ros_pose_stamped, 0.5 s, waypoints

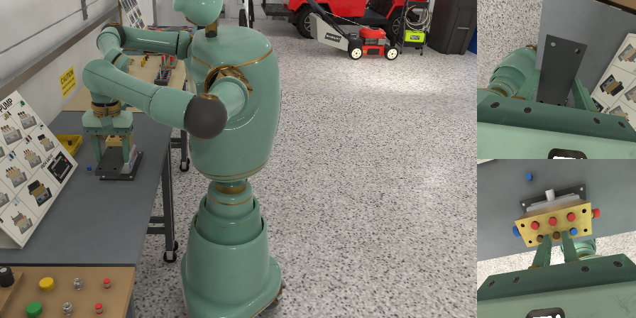R 376 19 1001, 0 0 -100, -22 -98 0, 21. L 398 320 1053, 0 0 -100, 98 -21 0, 58. Base. Camera 331 1276 1567, -24 -84 -49, -97 25 4
right_pose: {position: {x: 0.3758, y: 0.0187, z: 1.0006}, orientation: {x: 0.994, y: -0.109, z: 0.000, w: 0.001}}
right_gripper: {position: 0.0207}
left_pose: {position: {x: 0.3979, y: 0.3199, z: 1.0528}, orientation: {x: 0.777, y: 0.630, z: 0.001, w: 0.001}}
left_gripper: {position: 0.0579}
base: {forward: 0.0000, left: 0.0000, turn_left: 0.000}

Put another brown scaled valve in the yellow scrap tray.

right_pose: {position: {x: 0.3768, y: 0.0190, z: 0.9913}, orientation: {x: 0.994, y: -0.109, z: 0.000, w: 0.001}}
left_pose: {position: {x: 0.3979, y: 0.3198, z: 1.0536}, orientation: {x: 0.777, y: 0.630, z: 0.001, w: 0.001}}
left_gripper: {position: 0.0327}
base: {forward: 0.0000, left: -0.0001, turn_left: 0.000}
